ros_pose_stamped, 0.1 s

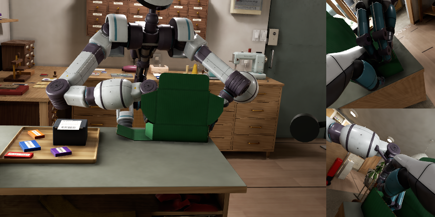R 693 101 951, 45 55 -70, 44 54 71, 0, tips 23 57 149, 30 73 155, 6 70 155. L 754 101 883, 0 -1 -100, 9 100 -1, 4, tips 22 -49 151, 30 -71 153, 6 -74 153. Base. Camera 2173 -510 1361, -93 27 -24, 27 96 6
right_pose: {position: {x: 0.6927, y: 0.1011, z: 0.9515}, orientation: {x: 0.309, y: 0.868, z: 0.365, w: 0.129}}
right_gripper: {position: 0.0000}
right_thumb: {thumb_x: 0.0229, thumb_y: 0.0574, thumb_z: 0.1493}
right_index: {index_x: 0.0299, index_y: 0.0725, index_z: 0.1555}
right_middle: {middle_x: 0.0062, middle_y: 0.0703, middle_z: 0.1545}
left_pose: {position: {x: 0.7539, y: 0.1013, z: 0.8831}, orientation: {x: -0.047, y: -0.999, z: 0.003, w: 0.001}}
left_gripper: {position: 0.0036}
left_thumb: {thumb_x: 0.0219, thumb_y: -0.0489, thumb_z: 0.1511}
left_index: {index_x: 0.0300, index_y: -0.0715, index_z: 0.1529}
left_middle: {middle_x: 0.0057, middle_y: -0.0744, middle_z: 0.1528}
base: {forward: 0.0000, left: 0.0000, turn_left: 0.000}

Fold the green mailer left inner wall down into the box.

right_pose: {position: {x: 0.6948, y: 0.1013, z: 0.9416}, orientation: {x: 0.311, y: 0.870, z: 0.360, w: 0.128}}
right_gripper: {position: 0.0212}
right_thumb: {thumb_x: 0.0189, thumb_y: 0.0274, thumb_z: 0.1563}
right_index: {index_x: 0.0298, index_y: 0.0709, index_z: 0.1548}
right_middle: {middle_x: 0.0062, middle_y: 0.0704, middle_z: 0.1545}
left_pose: {position: {x: 0.7540, y: 0.1011, z: 0.8811}, orientation: {x: -0.046, y: -0.999, z: 0.003, w: 0.003}}
left_gripper: {position: 0.0000}
left_thumb: {thumb_x: 0.0289, thumb_y: -0.0619, thumb_z: 0.1471}
left_index: {index_x: 0.0290, index_y: -0.0655, index_z: 0.1509}
left_middle: {middle_x: 0.0067, middle_y: -0.0684, middle_z: 0.1508}
base: {forward: 0.0001, left: 0.0000, turn_left: 0.000}
